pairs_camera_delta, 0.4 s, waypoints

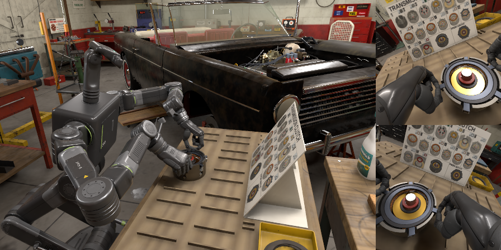R -23 178 1047, 14 76 64, 93 12 -34, 0, tips 17 42 106, 19 53 109, 6 44 68, -10 41 61, -21 40 55. L 25 115 1189, -4 99 11, -98 -6 20, 0, tips 17 -42 106, 19 -50 107, 7 -43 69, -10 -41 61, -21 -41 55. Base. Camera 642, -3 -92 -40

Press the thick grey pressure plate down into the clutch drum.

R: position x=+1 y=+0 z=+3 rotation rx=+0.1 ry=-0.2 rz=-0.4 thumb thumb_x=+0 thumb_y=+1 thumb_z=-1 index index_x=+0 index_y=-2 index_z=-2 middle middle_x=+0 middle_y=+0 middle_z=+1 ring ring_x=+0 ring_y=-1 ring_z=+1 little little_x=+0 little_y=+0 little_z=+1 | L: position x=-2 y=+2 z=-2 rotation rx=-0.1 ry=+0.3 rz=+0.0 thumb thumb_x=+1 thumb_y=-1 thumb_z=-1 index index_x=+0 index_y=+2 index_z=-1 middle middle_x=+0 middle_y=+0 middle_z=+0 ring ring_x=+0 ring_y=+0 ring_z=+0 little little_x=+0 little_y=+0 little_z=+0 | base forward=+0 left=+0 turn_left=+0.0
